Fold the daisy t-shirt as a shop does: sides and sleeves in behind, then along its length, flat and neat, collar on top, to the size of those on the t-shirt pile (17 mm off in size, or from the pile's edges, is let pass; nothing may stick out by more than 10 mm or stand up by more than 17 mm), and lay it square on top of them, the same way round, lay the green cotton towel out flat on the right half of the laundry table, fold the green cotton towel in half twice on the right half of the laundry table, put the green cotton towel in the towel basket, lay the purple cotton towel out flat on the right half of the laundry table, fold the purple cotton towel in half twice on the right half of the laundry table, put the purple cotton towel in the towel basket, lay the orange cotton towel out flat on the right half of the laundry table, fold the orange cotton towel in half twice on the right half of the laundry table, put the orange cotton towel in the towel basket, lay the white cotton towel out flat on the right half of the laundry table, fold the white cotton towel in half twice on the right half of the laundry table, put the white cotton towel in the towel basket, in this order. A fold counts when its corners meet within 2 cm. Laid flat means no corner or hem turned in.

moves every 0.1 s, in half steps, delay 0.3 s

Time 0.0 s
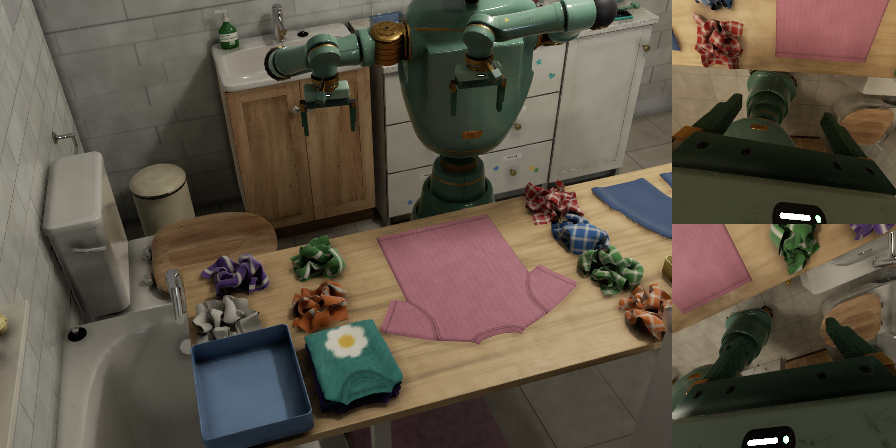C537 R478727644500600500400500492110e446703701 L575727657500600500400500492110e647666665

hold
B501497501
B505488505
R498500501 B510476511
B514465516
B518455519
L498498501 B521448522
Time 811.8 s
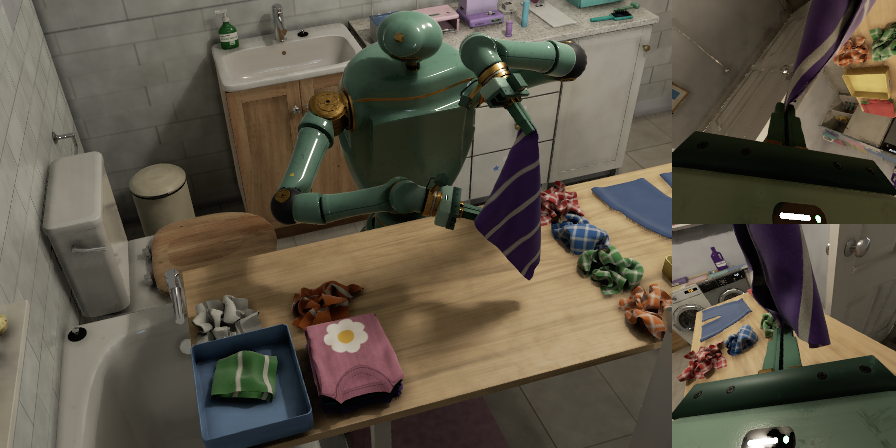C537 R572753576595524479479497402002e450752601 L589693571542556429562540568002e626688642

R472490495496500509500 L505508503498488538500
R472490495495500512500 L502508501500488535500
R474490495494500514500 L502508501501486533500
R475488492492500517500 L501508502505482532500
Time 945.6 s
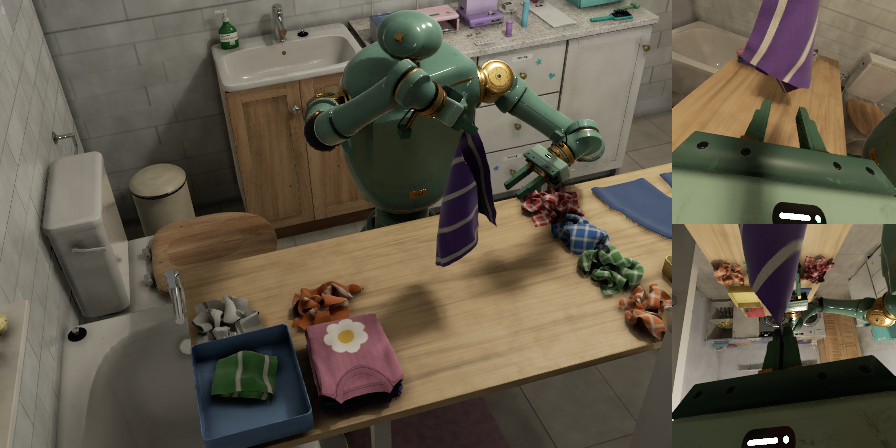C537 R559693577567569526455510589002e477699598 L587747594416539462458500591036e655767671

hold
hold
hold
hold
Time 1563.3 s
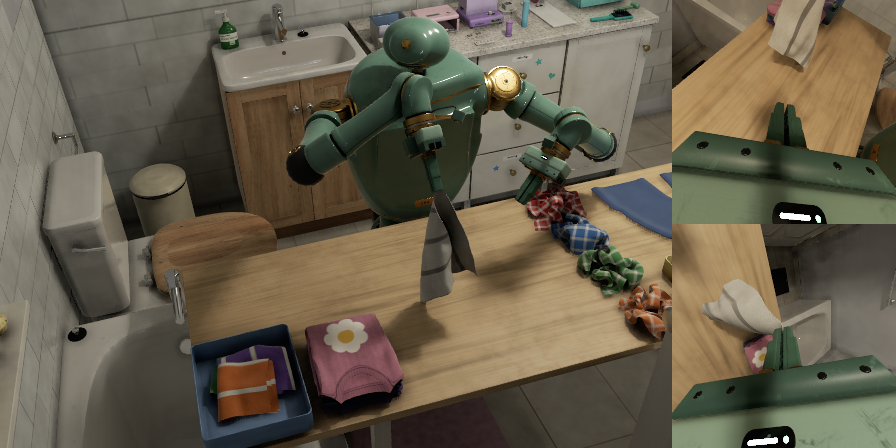C537 R537713555519576438522435427001e466712585 L592753590439565455440499580003e662760660

R500482500
R499494502498500499500
hold
hold
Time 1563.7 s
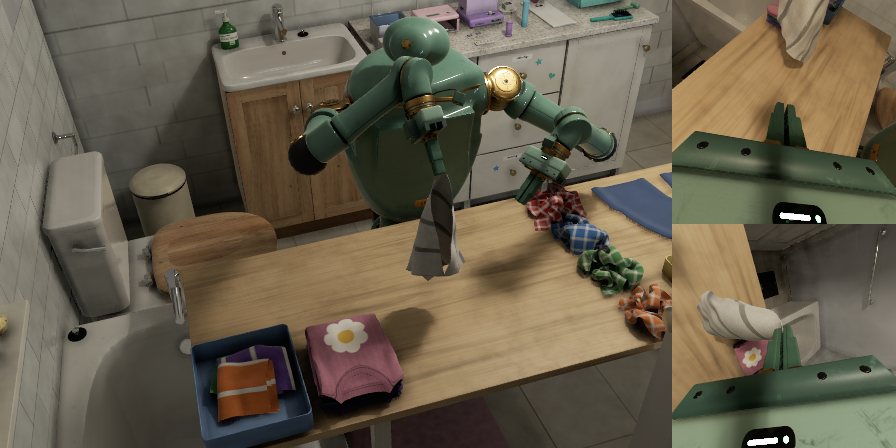C537 R538703554520571433521430432001e468706586 L592753590439565455440499580003e662760660

R500498500
hold
hold
hold
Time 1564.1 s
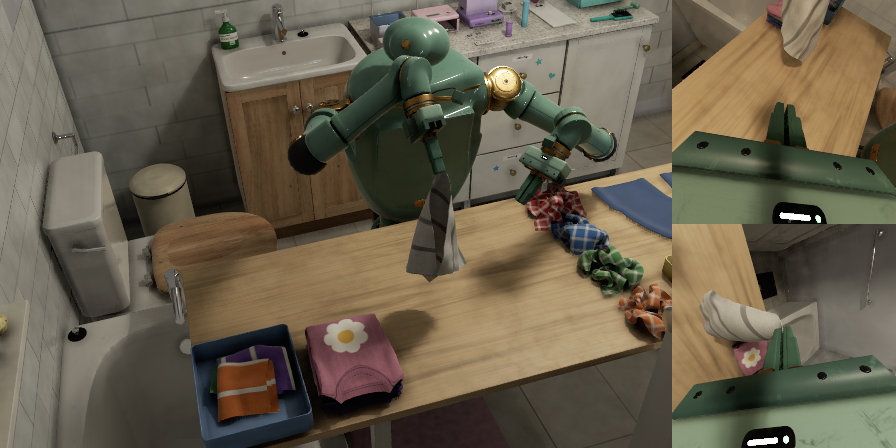C537 R538703555521571432521429432001e468706586 L592753590439565455440499580003e662760660

hold
hold
hold
hold
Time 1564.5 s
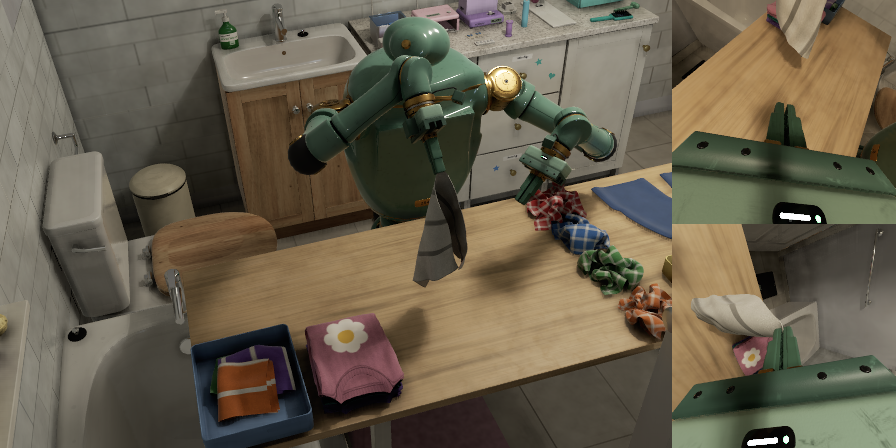C537 R538703554521571432521429432001e468706586 L592753590439565455440499580003e662760660

hold
hold
hold
hold
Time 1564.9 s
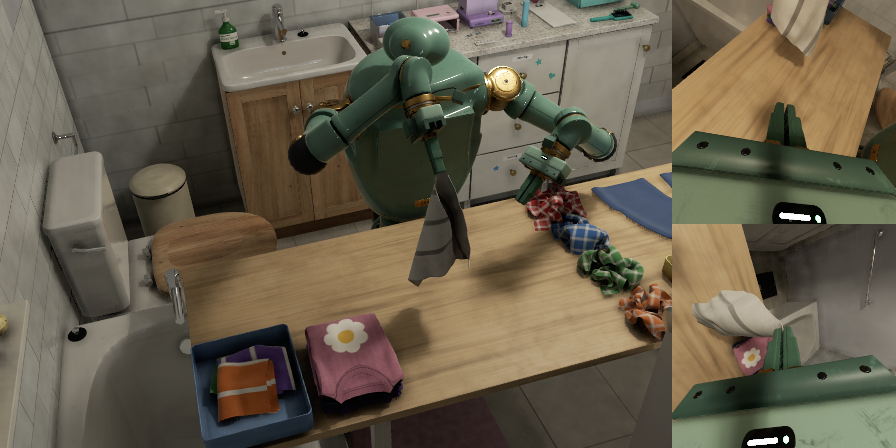C537 R538703554521571432521429432001e468706586 L592753590439565455440499580003e662760660

hold
hold
hold
hold
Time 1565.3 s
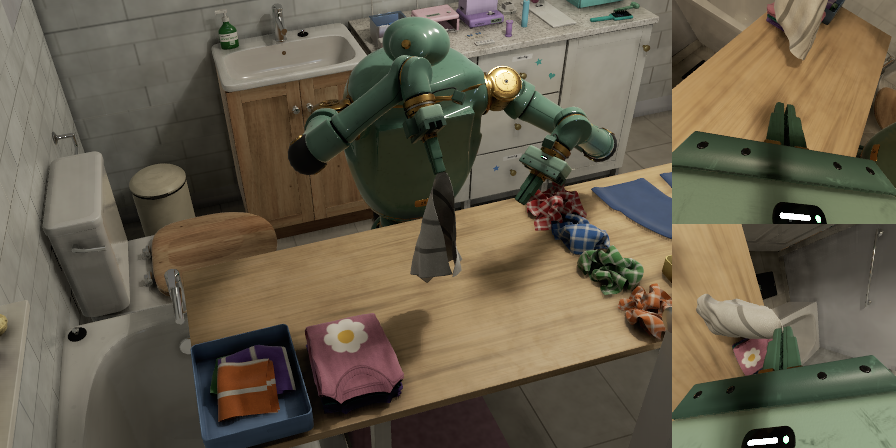C537 R538703554521571432521429432001e468706586 L592753590439565455440499580003e662760660

hold
hold
hold
hold
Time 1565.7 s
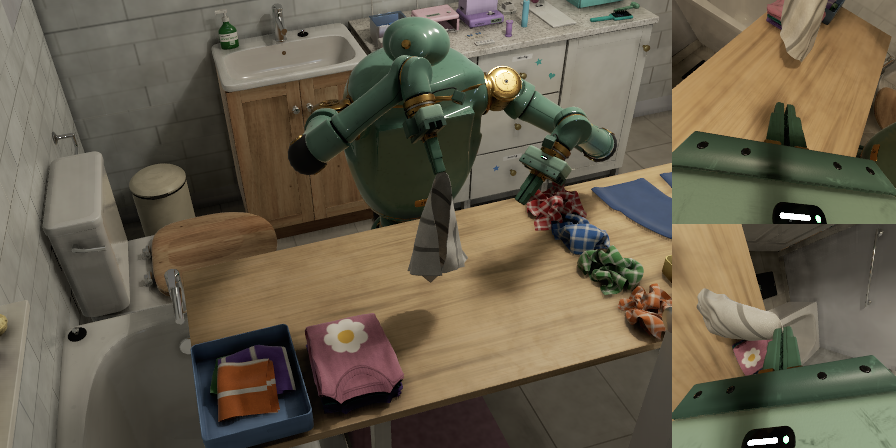C537 R538703554521571432521429432001e468706586 L592753590439565455440499580003e662760660

hold
hold
hold
hold
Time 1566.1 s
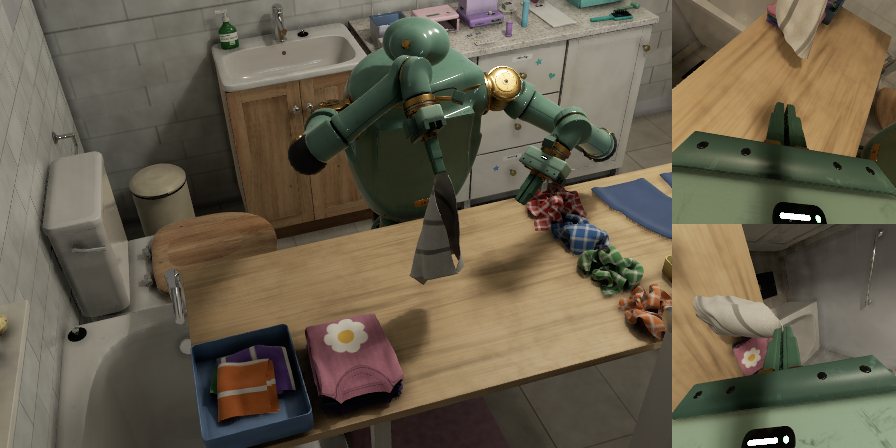C537 R538703554521571432521429432001e468706586 L592753590439565455440499580003e662760660

hold
hold
hold
hold
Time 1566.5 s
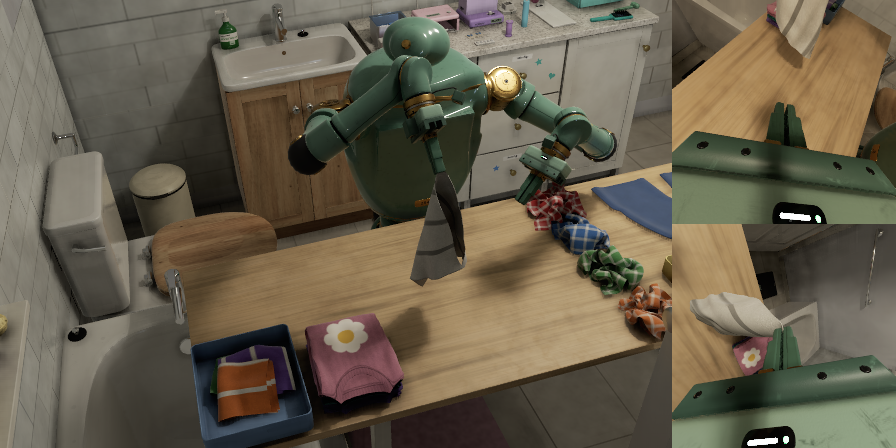C537 R538703554521571432521429432001e468706586 L592753590439565455440499580003e662760660

hold
hold
hold
hold
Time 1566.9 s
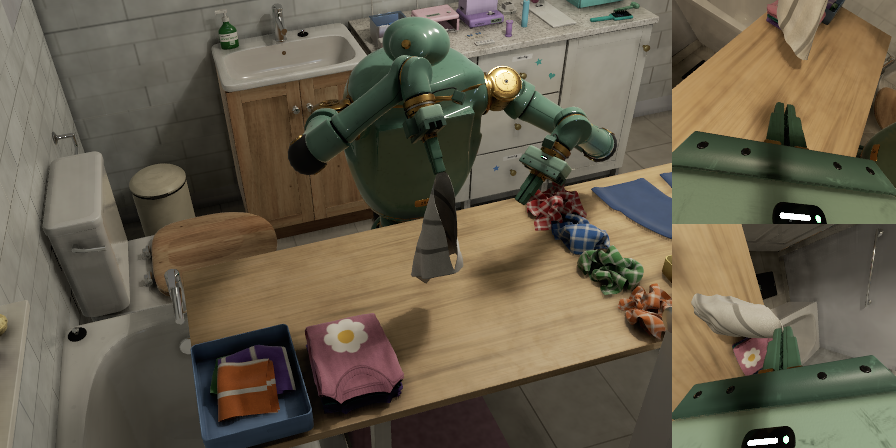C537 R538703554521571432521429432001e468706586 L592753590439565455440499580003e662760660

hold
hold
hold
hold
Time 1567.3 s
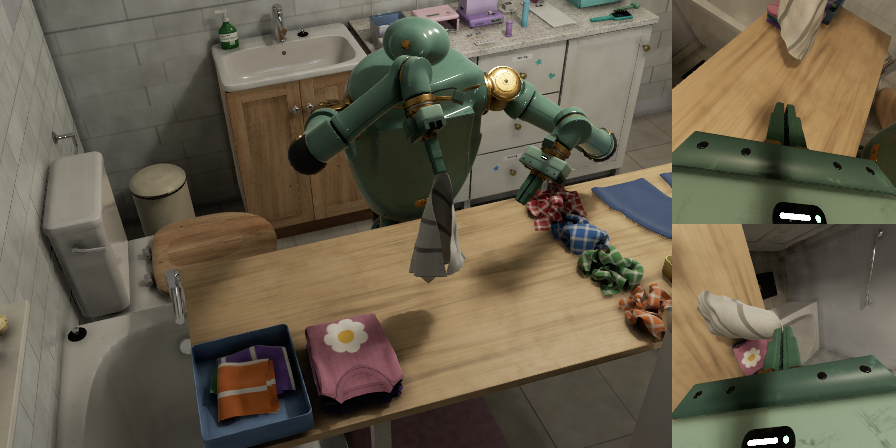C537 R538703554521571432521429432001e468706586 L592753590439565455440499580003e662760660

hold
hold
hold
hold
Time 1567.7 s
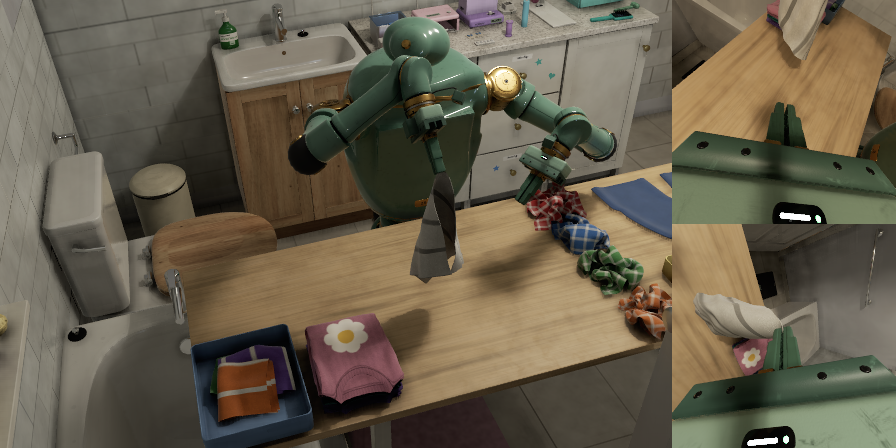C537 R538703554521571432521429432001e468706586 L592753590439565455440499580003e662760660

hold
hold
hold
hold
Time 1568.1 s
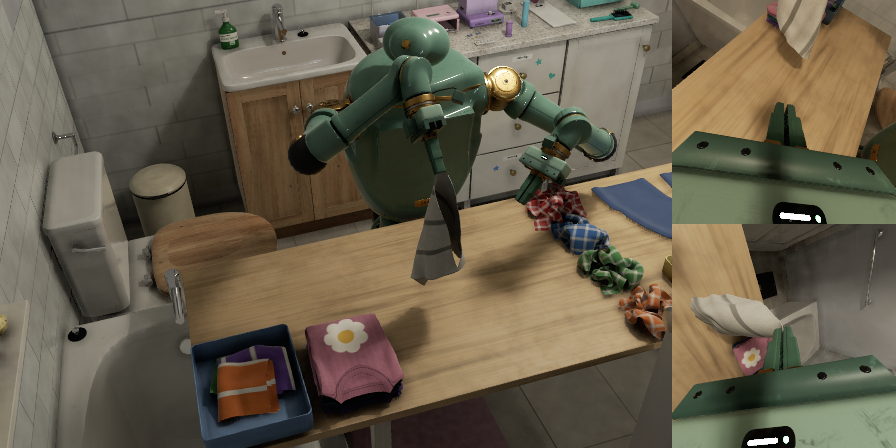C537 R538703554521571432521429432001e468706586 L592753590439565455440499580003e662760660

hold
hold
hold
hold
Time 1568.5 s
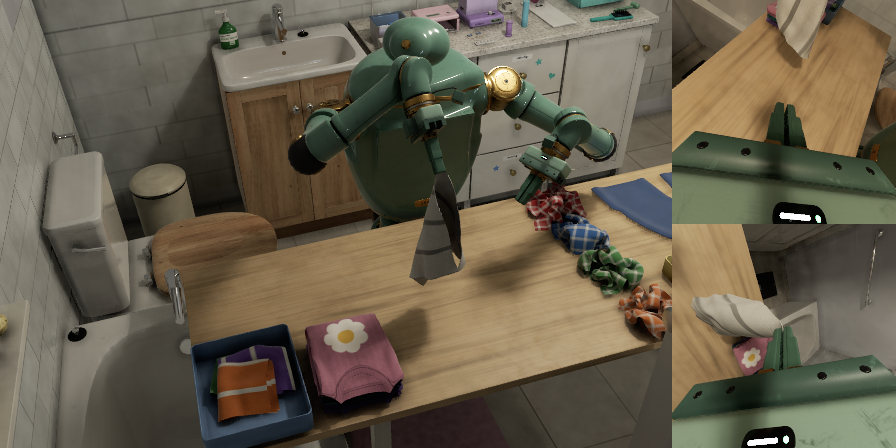C537 R538703554521571432521429432001e468706586 L592753590439565455440499580003e662760660

hold
hold
hold
hold
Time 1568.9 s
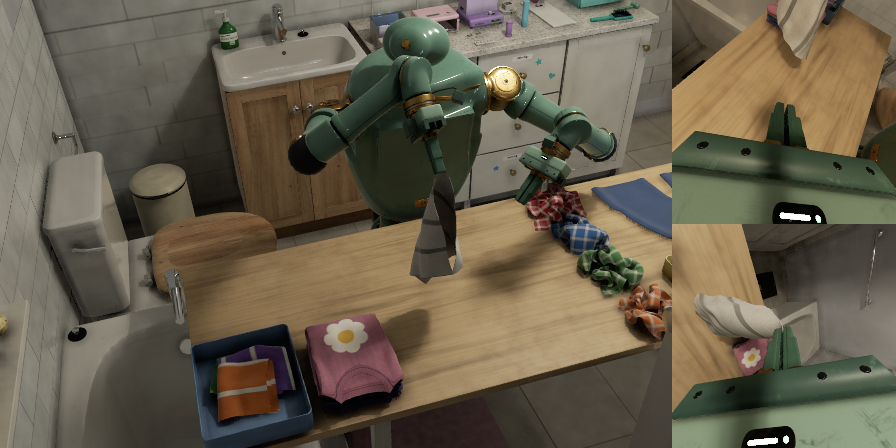C537 R538703554521571432521429432001e468706586 L592753590439565455440499580003e662760660

hold
hold
hold
hold
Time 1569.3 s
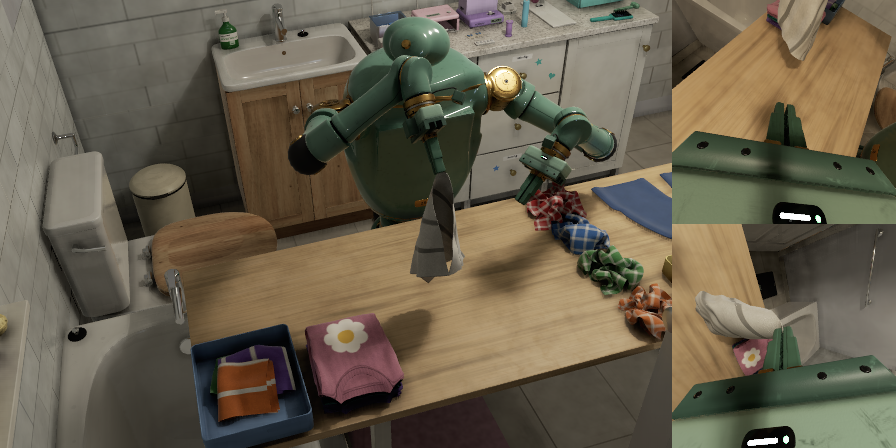C537 R538703554521571432521429432001e468706586 L592753590439565455440499580003e662760660

hold
hold
hold
hold
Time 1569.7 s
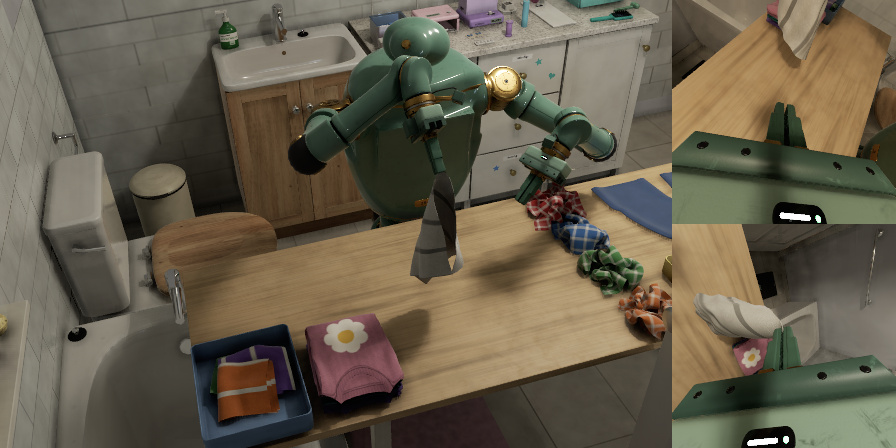C537 R538703554521571432521429432001e468706586 L592753590439565455440499580003e662760660

hold
hold
hold
hold
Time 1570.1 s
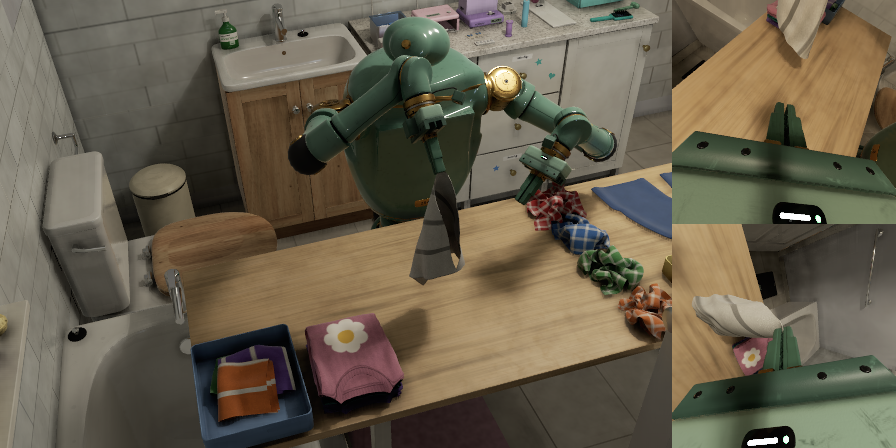C537 R538703554521571432521429432001e468706586 L592753590439565455440499580003e662760660

R500498500499496504500 L496500501498500501527
R500498500498490509500 L493500498499498502500
R502496499496484514500e500500500 L489500497499496502500
R502496499494482516500e497492503 L487500497499494502500
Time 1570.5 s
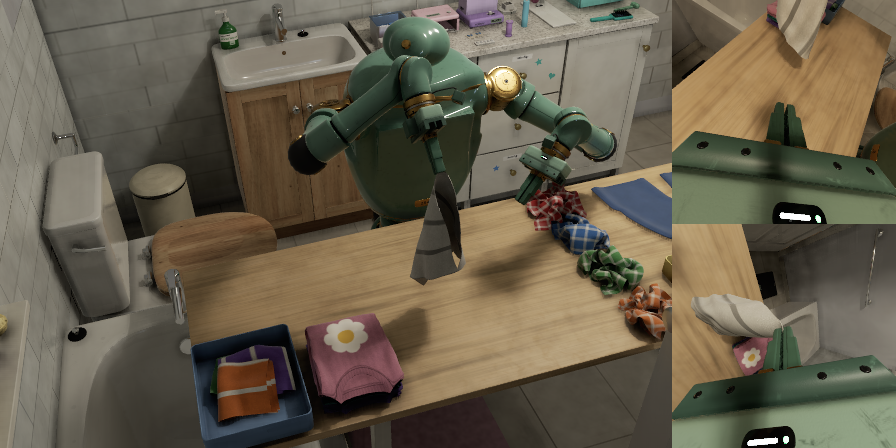C537 R538703554521571432521429433001e468706586 L592753590439565455440499580004e662760660

R502496499493482519500 L485500500496494501500
R502496499493480519500 L487502499496492501500e491516496
R501496498495480518500 L487502499497492503500
R501496498495480518500e500500500 L487500497497494503500
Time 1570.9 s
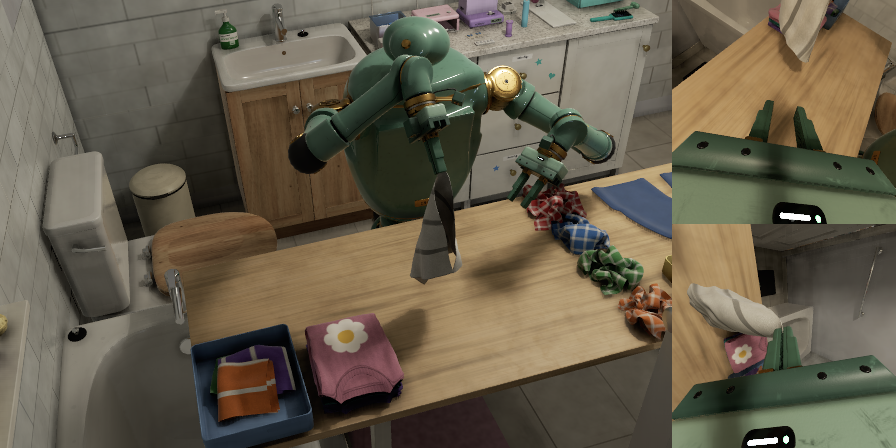C537 R539703554521571433536430438001e468706586 L589753589439563452438499578030e661762659

R502494499493480519500 L485500500497494503500
R502494499492480517500e502494501 L485500500499494502500
R503496497495480518500 L487500497499494502500
R501496498495482518500 L489498497496494501500
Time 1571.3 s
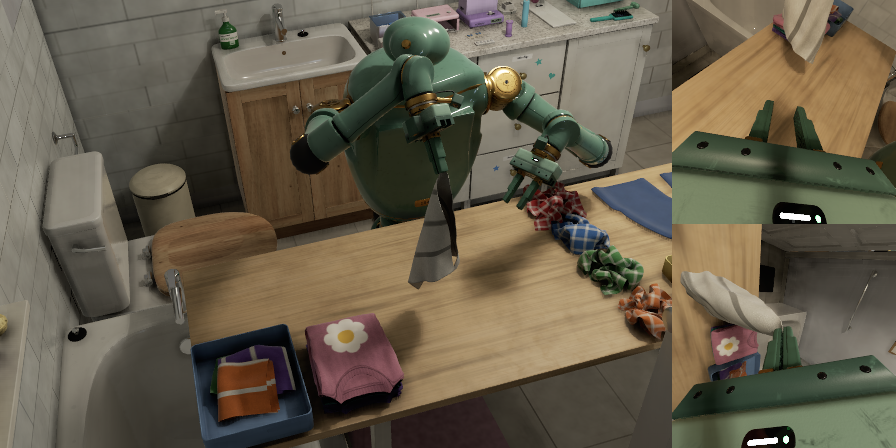C537 R539702553521571433554434448001e469706586 L586753589441561447434500575030e659764659

R502494499493480519500 L487498497496494501500
R502494499492480517500 L487498499497494503500
R501496496495480518500e502494501 L487500499499494502500
R501496496495482518500 L487502499499494502500
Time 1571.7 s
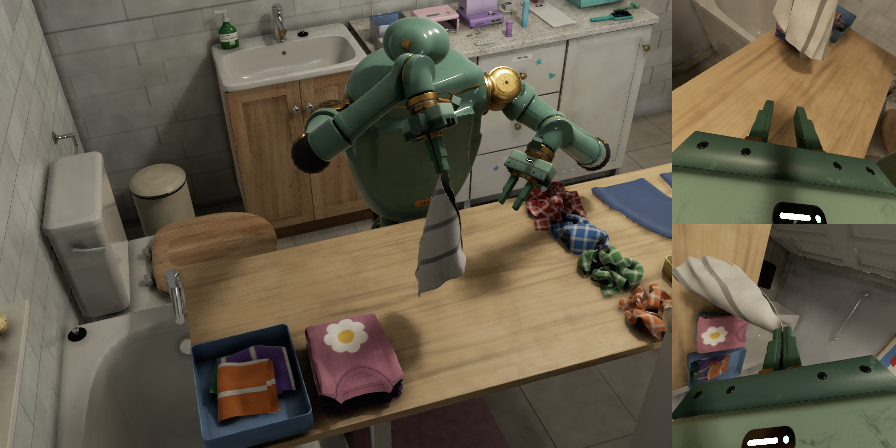C537 R540701553521571433569441459001e470705586 L584754588442559443430501572030e658766658

R501496498493480519500 L487502499496494501500
R502496499493480519500 L487500499496494501500
R501496498495480518500e500500500 L487500499497494503500
R499496498495480518500e499492502 L487500497497494503500
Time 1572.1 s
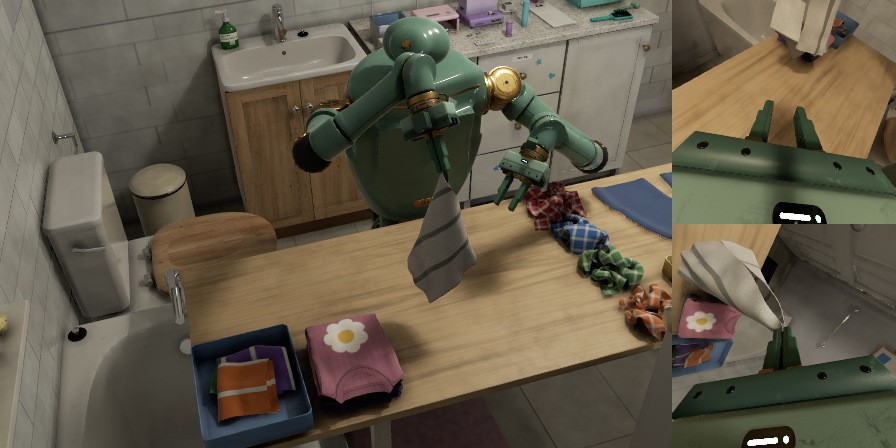C537 R540700552521571433583451475001e471706586 L581754588444557439427501568030e655768656

R499494498493482519500 L487502497499494502500
R499492498492482517500 L487500497499494502500
R501496498494480516500 L487500499497492503500
R503496497495480518500 L487500497496492501500
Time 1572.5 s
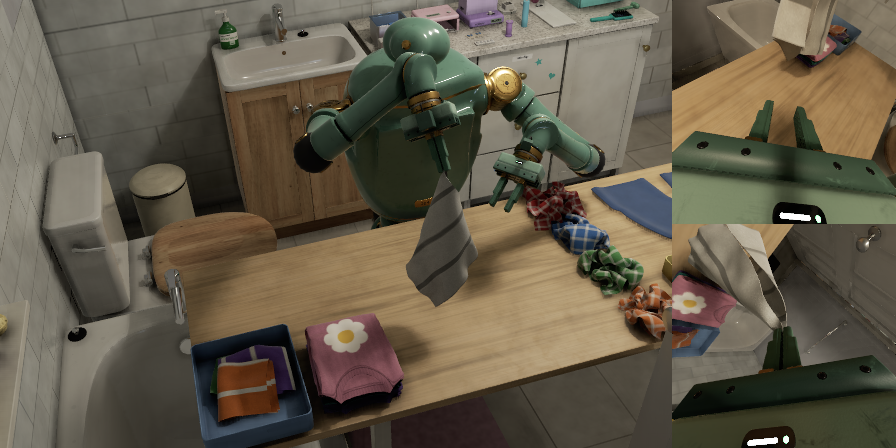C537 R540700551521571433591461488001e471705586 L578754587446555436424501565030e654770655

R503496497493480519500e502494501 L487500497498494501500
R504496499493480519500 L489498499497494503500
R502496499493482519500 L487500499497494503500
R502494499495480518500 L485500500497494503500
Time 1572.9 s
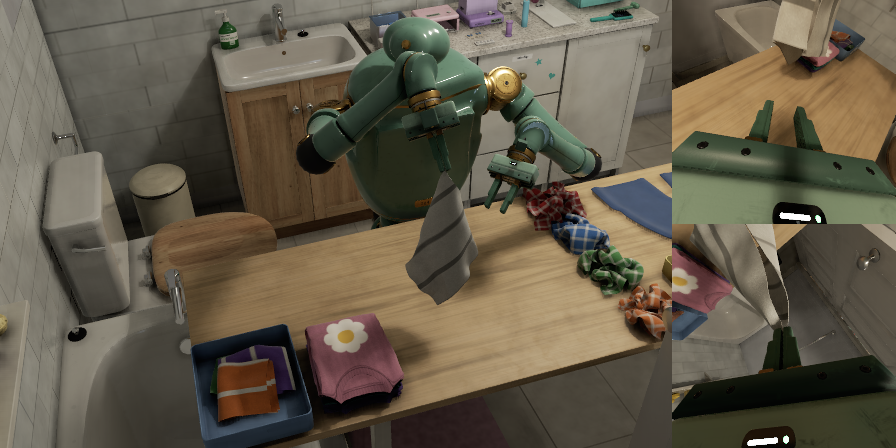C537 R541699550522571433596473503001e473706585 L576754586448553432421501561030e651771654

R502494499495480518500 L487500499499494502500
R501496498493480519500e501494502 L487500499499494502500
R503496497493482519500 L487500499496494501500
R501494498492482517500e502494501 L487500499496494501500
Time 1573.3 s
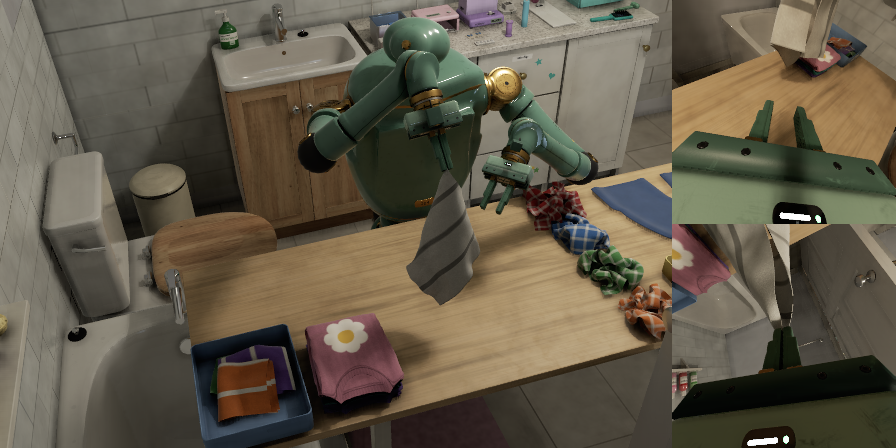C537 R542698550522571433598487518001e473705585 L573755586450550429418500557030e649773652

R503496497495480518500 L487502499499494502500
R503496495495480518500 L487502497499494502500
R502496499496484514500 L489500499496494501500
R501496502496490509500 L492500500498496501500
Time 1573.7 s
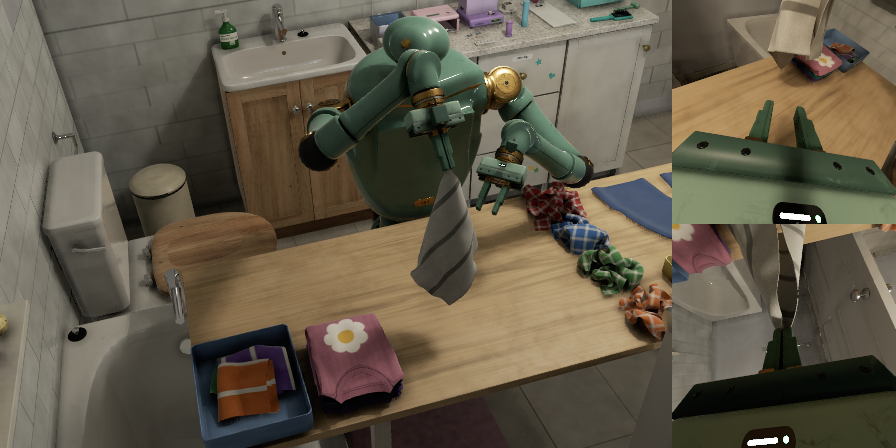C537 R542698549521571433595502532001e474704586 L570755586453548426416500554030e646775651

hold
R501498502498498501500
hold
R498500501500500500500
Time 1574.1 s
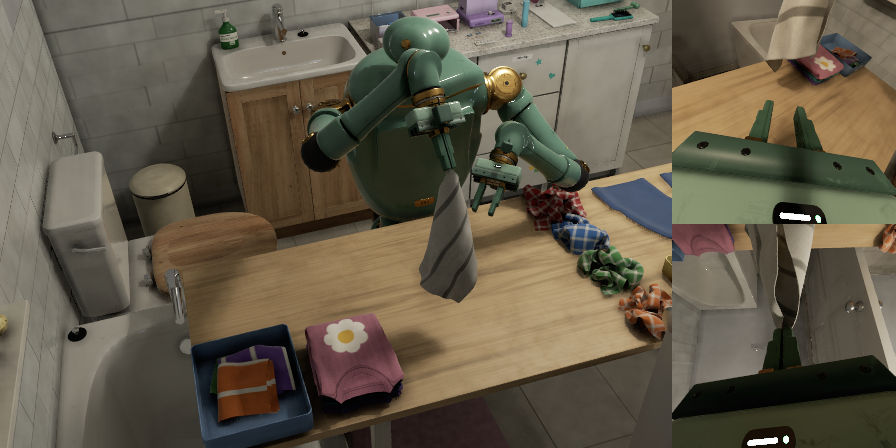C537 R543697549521571433590512541001e475705585 L568755585455547424414500551030e643777649

hold
hold
R501498502
hold
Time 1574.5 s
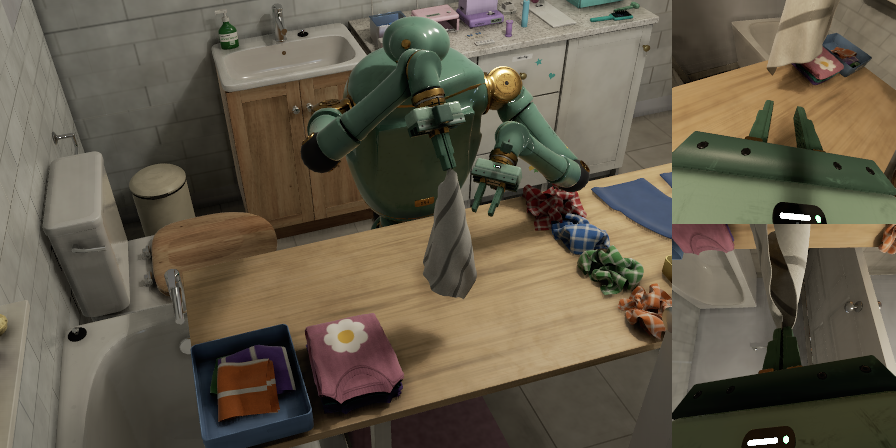C537 R543697549522571433590512542001e475705585 L568755585455547424414500551030e643777649

hold
hold
hold
hold
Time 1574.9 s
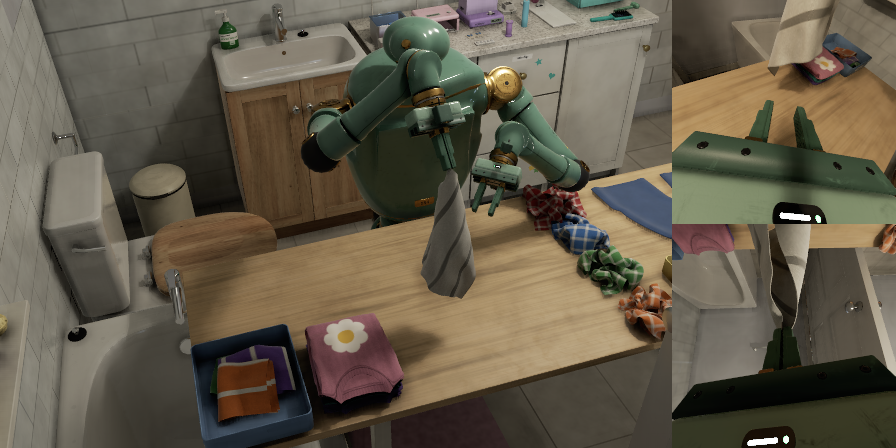C537 R543697549522571433590512541001e475705585 L568755585455547424414500551030e643777649

hold
hold
hold
hold
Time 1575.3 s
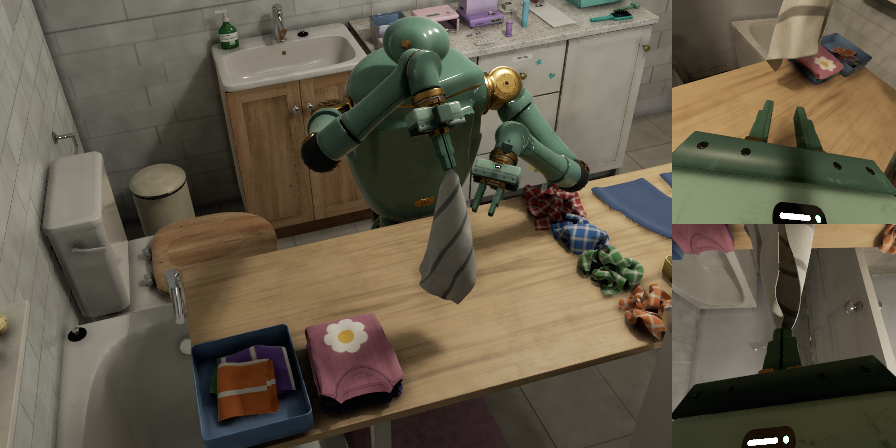C537 R543697549522571433590512541001e475705585 L568755585455547424414500551030e643777649

hold
hold
hold
hold
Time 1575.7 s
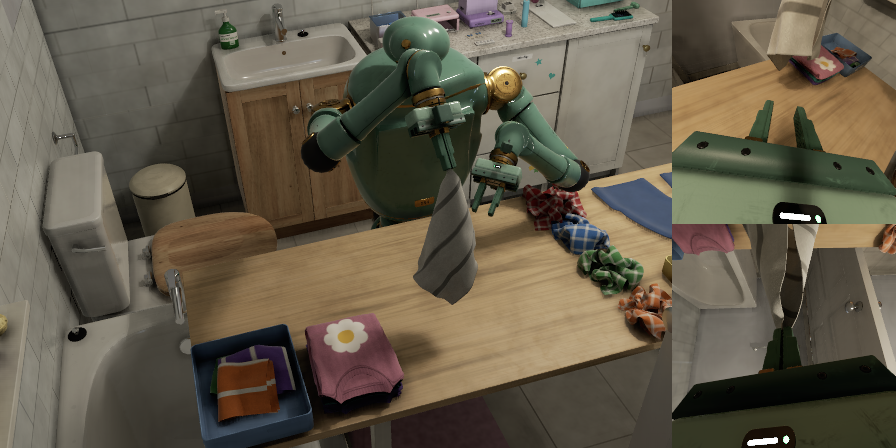C537 R543697549522571433590512541001e475705585 L568755585455547424414500551030e643777649

hold
hold
hold
hold
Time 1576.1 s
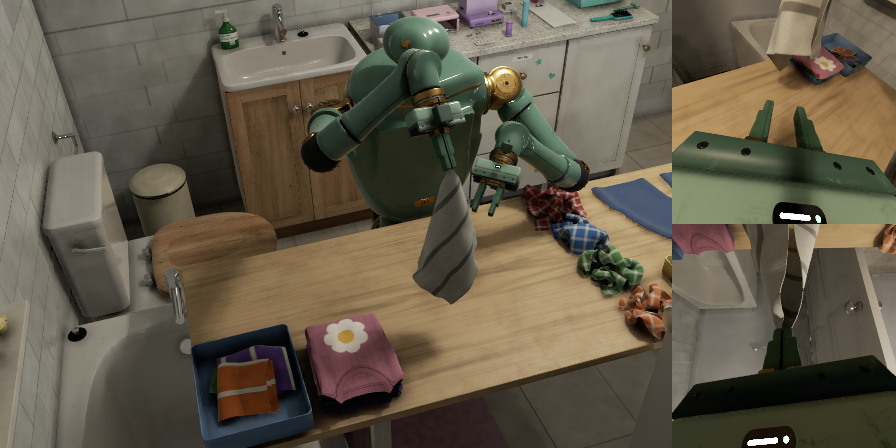C537 R543697549522571433590512541001e475705585 L568755585455547424414500551030e643777649

hold
hold
hold
hold
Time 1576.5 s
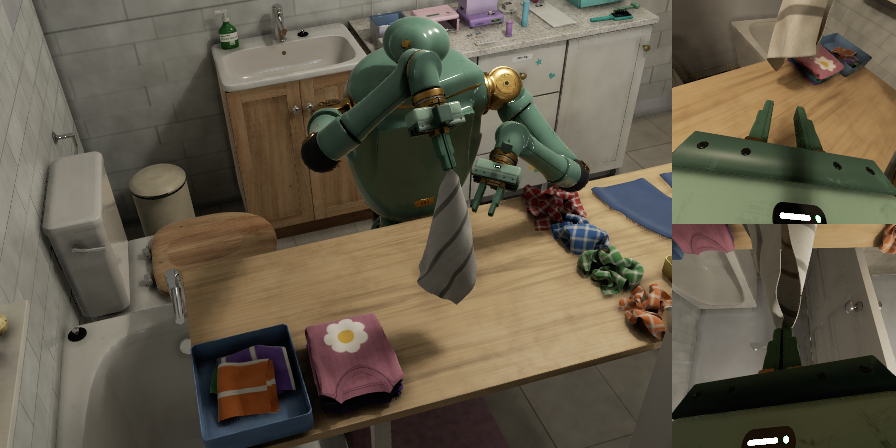C537 R543697549522571433590512541001e475705585 L568755585455547424414500551030e643777649

hold
hold
hold
hold
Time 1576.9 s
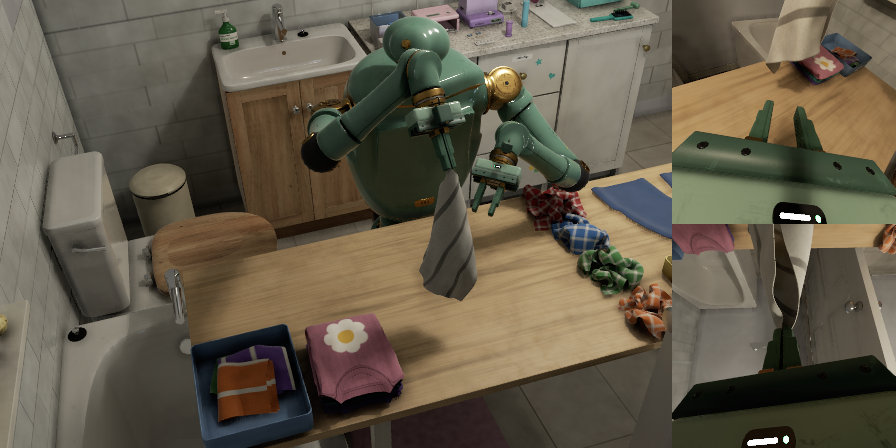C537 R543697549522571433590512541001e475705585 L568755585455547424414500551030e643777649

hold
hold
hold
hold
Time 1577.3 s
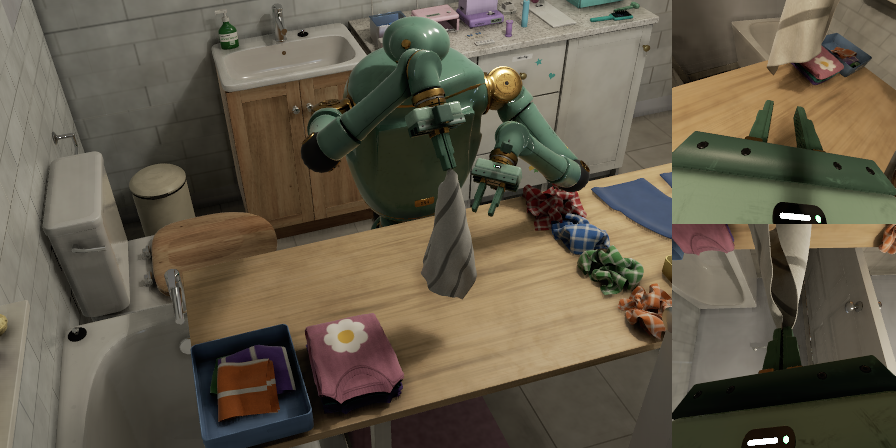C537 R543697549522571433590512541001e475705585 L568755585455547424414500551030e643777649

hold
hold
hold
hold
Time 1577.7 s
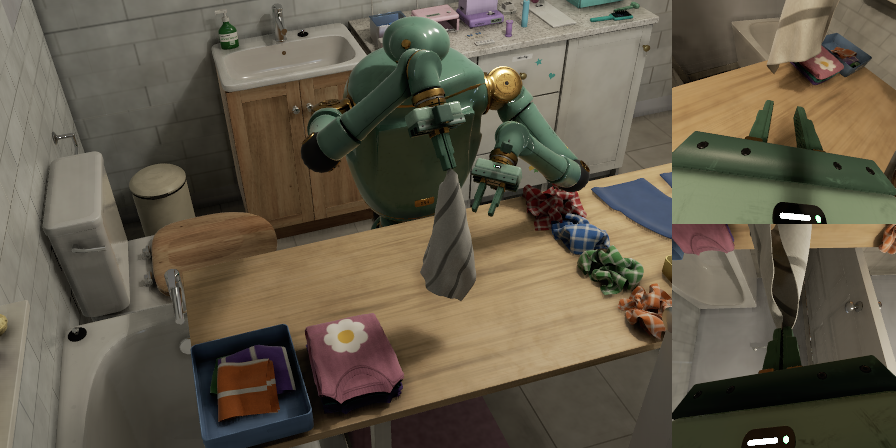C537 R543697549522571433590512541001e475705585 L568755585455547424414500551030e643777649

hold
hold
hold
hold
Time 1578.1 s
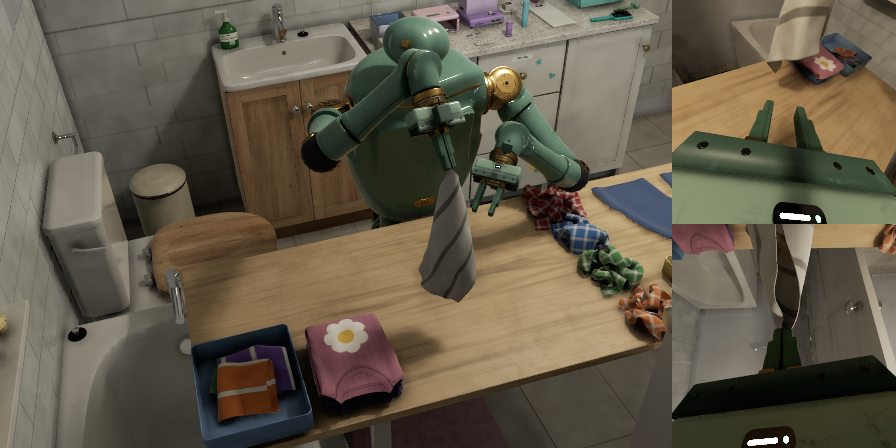C537 R543697549522571433590512541001e475705585 L568755585455547424414500551030e643777649

hold
hold
hold
hold
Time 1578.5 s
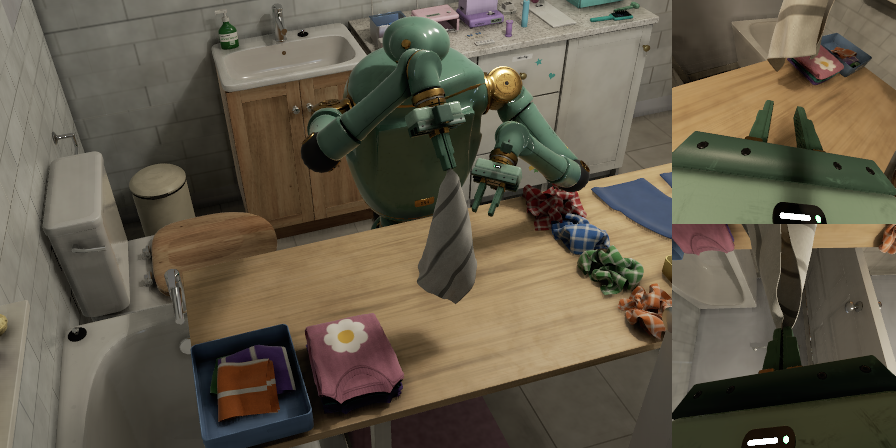C537 R543697549522571433590512541001e475705585 L568755585455547424414500551030e643777649

hold
hold
hold
R501498502501502496500
